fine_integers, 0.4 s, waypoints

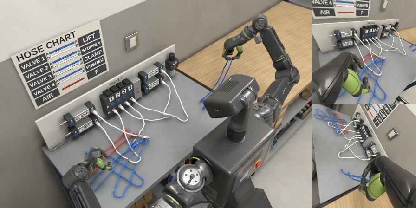R 344 -406 313, 0 0 -100, 72 70 0, 0, tips 18 35 107, 19 51 108, 7 44 67, -10 42 60, -22 40 54. L 361 340 182, -17 -65 -74, -97 26 -1, 14, tips 17 -26 107, 17 -68 108, 7 -44 74, -10 -41 66, -21 -39 60. Base. Camera -284 616 1147, 55 -46 -70, -67 -74 -4
34442,-40622,31323,12243,28885,36,0,1763,3485,10676,1947,5063,10806,657,4436,6716,-969,4157,5987,-2174,4038,5420,36073,33996,18233,15208,-19851,5910,1448,1700,-2624,10655,1711,-6775,10784,666,-4369,7427,-981,-4073,6572,-2147,-3890,5954,0,0,0

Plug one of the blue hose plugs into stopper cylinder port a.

33098,-36946,36021,12065,29020,-24,22,1753,3936,10484,2023,4582,10541,657,4454,6614,-969,4259,5806,-2162,4137,5271,36067,33975,18246,15202,-19847,5917,1476,1793,-2651,10661,1675,-6763,10781,666,-4370,7378,-984,-4077,6570,-2128,-3888,5964,31,-1,9
